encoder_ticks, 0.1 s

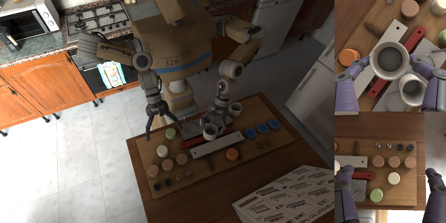R joints 142 30 -125 112 -61 6 -102, 488 -250 258, 54 0 -84, 0 -100 0, 126, tips 0 -74 146, 0 74 147. L joints 110 2 -108 76 -51 10 -151, 502 -23 146, 29 -37 -88, -79 -61 -1, 60, tips 0 38 146, 0 -39 147. Torso joints 524. Base. Camera 868 -324 963, -55 14 -82, 35 94 -7
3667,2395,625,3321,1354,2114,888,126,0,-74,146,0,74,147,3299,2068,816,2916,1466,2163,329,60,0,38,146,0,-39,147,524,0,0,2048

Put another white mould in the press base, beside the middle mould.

3667,2394,625,3321,1354,2114,888,126,0,-74,146,0,74,147,3292,2043,833,2981,1468,2122,362,45,0,21,143,0,-17,142,524,0,0,2048
